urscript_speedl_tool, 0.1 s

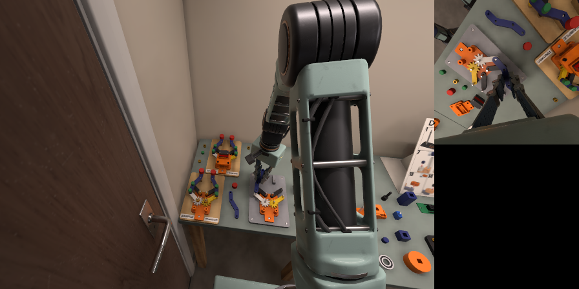R 167 666 457, 0 100 0, -78 0 62, 14. Base. Camera 1537, 0 73 69, 100 0 0

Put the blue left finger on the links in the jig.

speedl(in_tool([0.000, 0.000, 0.010, 0.00, 0.00, 0.09]), a=5)
rq_move(238)
set_base([0.000, 0.000, 0.00])
